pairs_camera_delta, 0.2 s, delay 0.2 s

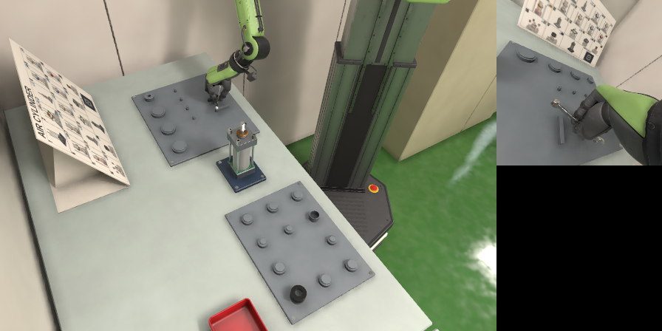R -97 -220 1284, -6 58 81, -100 -8 -2, 0, tips 15 40 124, 24 51 125, 6 53 125, -10 42 58. Base. Camera 881, 3 -64 -77

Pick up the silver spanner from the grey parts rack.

position x=+0 y=-12 z=-14 rotation rx=+0.1 ry=+0.1 rz=+0.0 thumb thumb_x=+0 thumb_y=+6 thumb_z=-2 index index_x=-1 index_y=-2 index_z=-1 middle middle_x=+0 middle_y=-3 middle_z=-1 ring ring_x=+0 ring_y=-1 ring_z=+0 | base forward=+0 left=+0 turn_left=+0.0
